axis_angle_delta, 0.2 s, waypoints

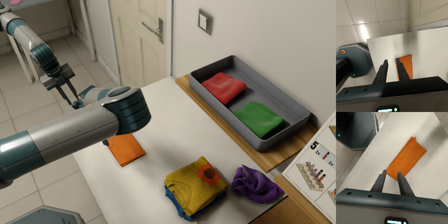R 510 -28 153, 13 5 -99, 85 52 13, 41. L 459 240 181, 21 -10 -97, 98 1 21, 29. Base. Camera 304 -800 1115, 37 58 -73, 84 -54 0

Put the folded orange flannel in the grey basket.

right position: 1.2 1.6 -0.6; rotation: -0.15 0.09 0.99 9.6
left position: 0.0 0.0 0.0
base: 0.0 0.0 0.0
